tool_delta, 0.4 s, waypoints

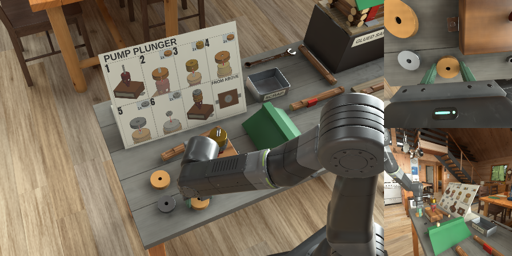R 25 937 454, 1 100 0, 91 -1 41, 56. Base. Camera 952, 0 80 60, 100 -1 0

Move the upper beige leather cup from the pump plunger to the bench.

R500500502500500500515 B500500500
